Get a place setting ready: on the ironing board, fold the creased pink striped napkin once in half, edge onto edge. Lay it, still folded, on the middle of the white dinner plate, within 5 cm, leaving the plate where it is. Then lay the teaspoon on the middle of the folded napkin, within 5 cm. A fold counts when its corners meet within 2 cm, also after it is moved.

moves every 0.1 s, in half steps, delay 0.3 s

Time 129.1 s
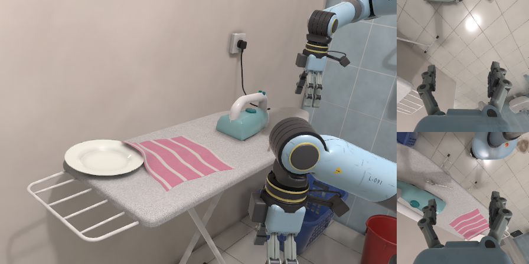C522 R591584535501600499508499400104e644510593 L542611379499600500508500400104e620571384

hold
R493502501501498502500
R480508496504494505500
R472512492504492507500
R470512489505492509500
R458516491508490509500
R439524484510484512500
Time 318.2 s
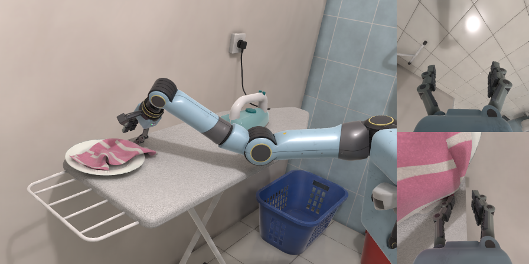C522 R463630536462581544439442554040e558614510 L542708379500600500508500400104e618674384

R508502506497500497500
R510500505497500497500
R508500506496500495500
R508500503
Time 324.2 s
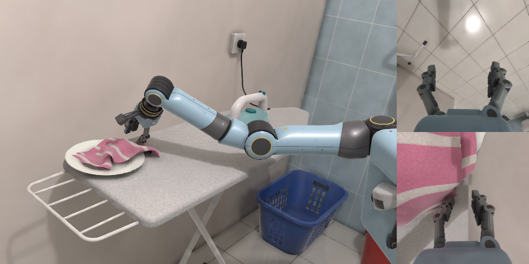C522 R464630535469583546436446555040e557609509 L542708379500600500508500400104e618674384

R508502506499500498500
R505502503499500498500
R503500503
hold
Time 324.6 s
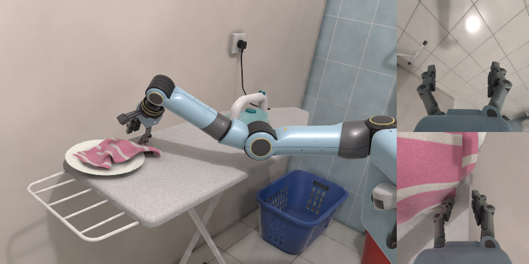C522 R466631536471584545435448556040e557610510 L542708379500600500508501400104e618674384

hold
R501488502
R503476500500500503500
R502466499498498504500
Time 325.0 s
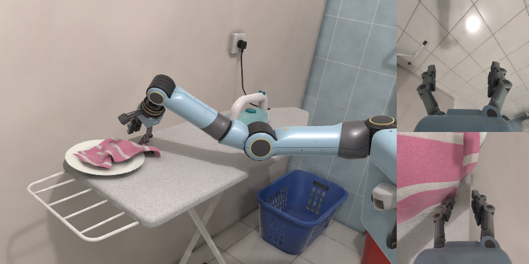C522 R466631536471585544435449556040e557610510 L542708379500600500508500400104e618674384

R502468496498498504500
R501468492498498504500
R499470487
R498472483500498503500
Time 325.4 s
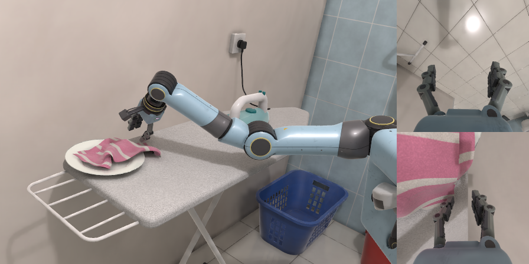C522 R466626536469585544435448556040e557609510 L542708379500600500508500400104e618674384

R497474481501498504500
R496476480500498506500
R497476481
R499482487
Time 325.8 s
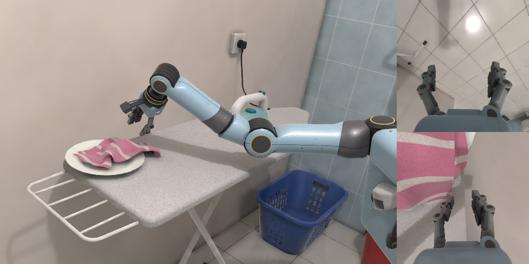C522 R466621534467584543436447555040e557607509 L542708379500600500508500400104e618674384

hold
hold
hold
R489484472495494507500
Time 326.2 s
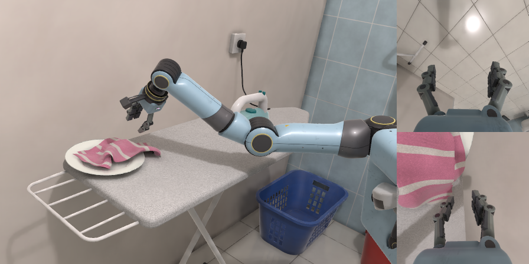C522 R466617531465583543437445555040e556605507 L542708379500600500508500400104e618674384

R476468444492490512500
R470460426492488515500
R470466423491488514500
R469474424491488514500
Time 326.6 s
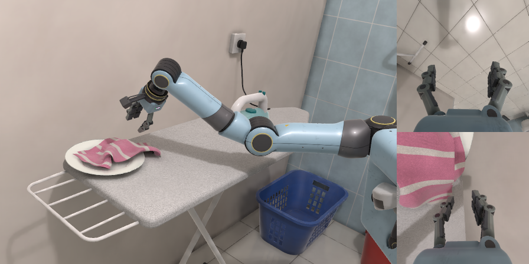C522 R464615528462583540437445555040e556603506 L542708379500600500508500400104e618674384

R468480427491490514500
R479488452495494510500
hold
R500498500
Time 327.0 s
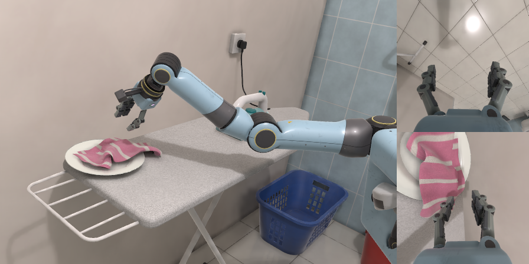C522 R457609511450581531438442553040e556597500 L542708379500600500508500400104e618674384

hold
hold
R508508525502502496500
R516516549505504493500
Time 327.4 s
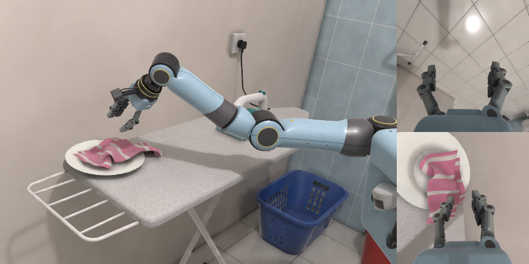C522 R456608508449580530439441553040e556597498 L542708379500600500508500400104e618674384

R521520564505506490500
R521520561505508490500
R520524560505508490500
R519530558506508489500
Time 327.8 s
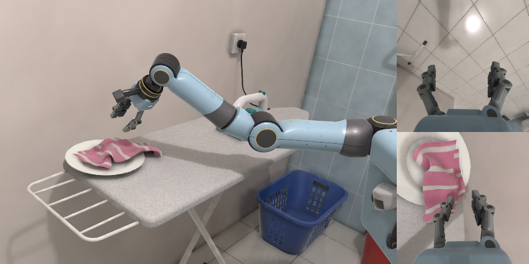C522 R458611516452582533438443553040e556600502 L542708379500600500508500400104e618674384

R516538555506508489500
R514542549506508489500
R511550540506508489500
R506552532505508490500
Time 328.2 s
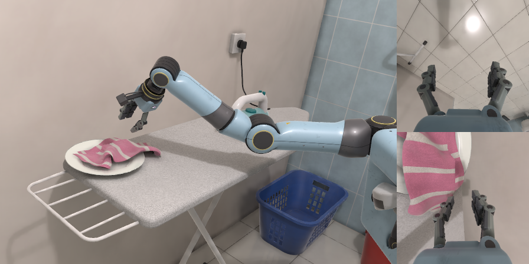C522 R462618528461584539436445554040e556603507 L542708379500600500508501400104e618674384

R504540517503504495500
R502522506
R503510500
R502510499
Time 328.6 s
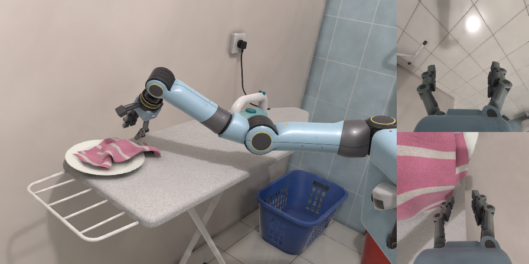C522 R463627534467584543436447555040e556605509 L542708379500600500508500400104e618674384

R500510500
R500506500
R503504500
R503504500
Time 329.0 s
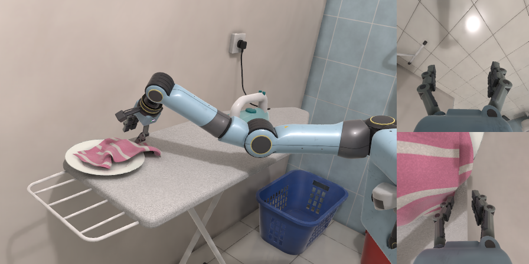C522 R463629534467584543436447555040e557607509 L542708379500600500508500400104e618674384

hold
hold
hold
R501500502502502499500
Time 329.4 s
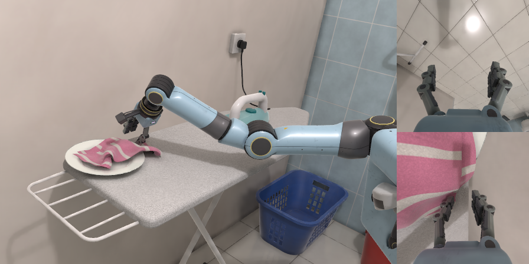C522 R463630534467584543436447555040e557608509 L542708379500600500508500400104e618674384

R504500502
R505500503
R508500503
R508500503
R508500503
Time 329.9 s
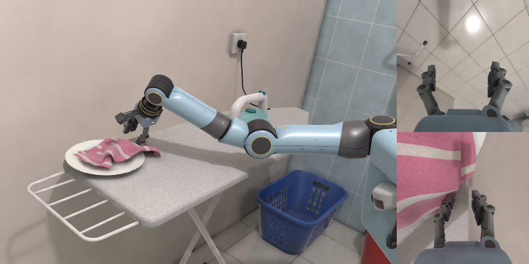C522 R464630534468584544436447556040e557608509 L542708379500600500508500400104e618674384

R507500505
R507500505
hold
hold
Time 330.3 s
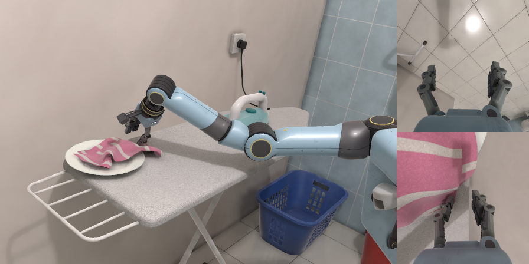C522 R465630535468584544436447555040e557611509 L542708379500600500508500400104e618674384

hold
R504500502
R505500503
R507500505
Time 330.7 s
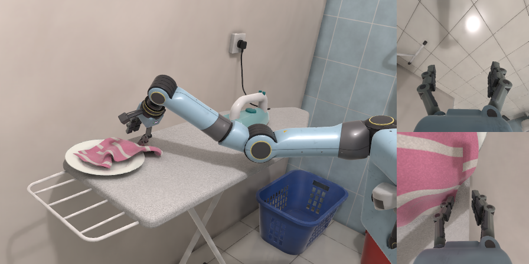C522 R465630535468584544436447556040e557612510 L542708379500600500508500400104e618674384

hold
R505500503
R505498503
R507500505
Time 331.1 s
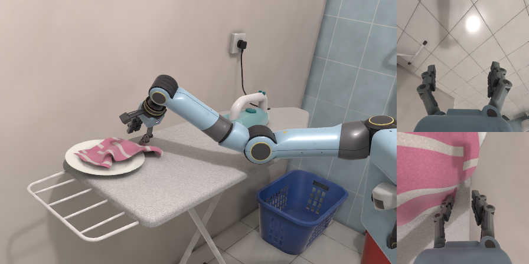C522 R466630536468584543436447556040e558613510 L542708379500600500508500400104e618674384

R507500505
R507500502
R507500502
R507500502
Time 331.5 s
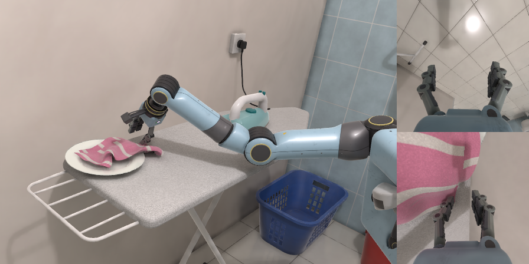C522 R467630536468584544436447555040e558614511 L542708379500600500508500400104e618674384

R505498503
R504498502
hold
hold
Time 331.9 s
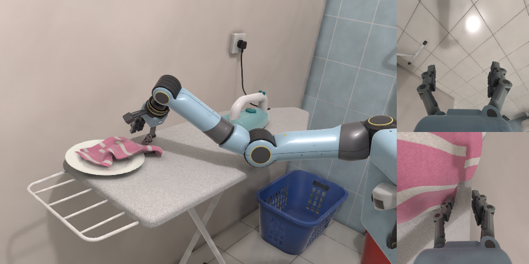C522 R469630537468584544436447556040e558616511 L542708379500600500508500400104e618674384

hold
R500486500
R502472499
R502462499501500502500
R500462494503498503500
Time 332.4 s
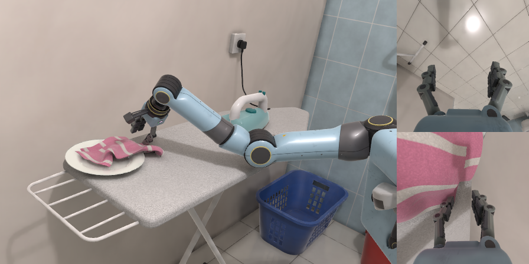C522 R469629537468584544436447556040e558616511 L542708379500600500508500400104e618674384

R490456485498494510500
R481448475493488517500
R471452467489486520500
R464464462489484520500
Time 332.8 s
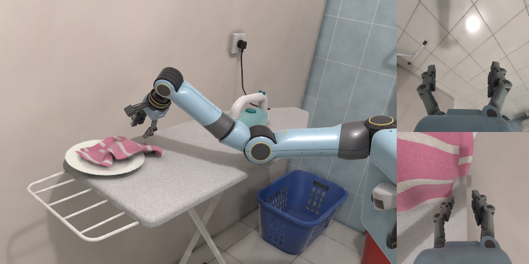C522 R467621535463583542437444554040e558612510 L542708379500600500508500400104e618674384

R458474457489484520500
R454480456491484521500
R452484454491484521500
R449490454490484519500
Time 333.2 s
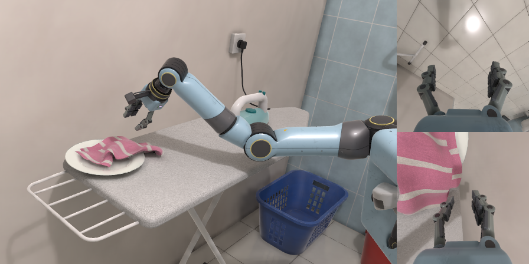C522 R460614527448580531439440552040e557610509 L542708379500600500508500400104e618674384

R448496455490484519500
R448500458491484521500
R449508460491484521500
R447514461493484519500
